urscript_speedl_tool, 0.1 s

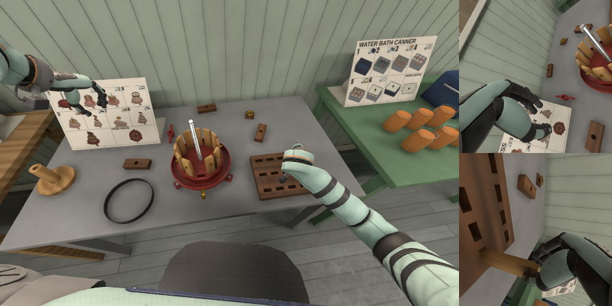R 283 519 358, 70 71 10, -14 0 99, 7, tips 13 29 104, 20 48 105, 5 48 105. L -354 279 351, -19 98 9, -44 0 -90, 27, tips 13 -20 104, 20 -59 105, 5 -59 105. Base. Camera 645, 0 81 59, 100 1 0

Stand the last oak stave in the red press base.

speedl(in_tool([-0.014, -0.005, -0.020, 0.01, -0.04, -0.01]), a=5) # right
rq_move(255) # right
set_thumb([0.000, 0.000, 0.000]) # right
set_index([0.000, 0.000, 0.000]) # right
set_middle([0.000, 0.000, 0.000]) # right
speedl(in_tool([0.000, 0.000, 0.000, 0.00, 0.00, 0.00]), a=5) # left
rq_move(172) # left
set_thumb([0.000, 0.000, 0.000]) # left
set_index([0.000, 0.000, 0.000]) # left
set_middle([0.000, 0.000, 0.000]) # left
set_base([0.000, 0.000, 0.00])
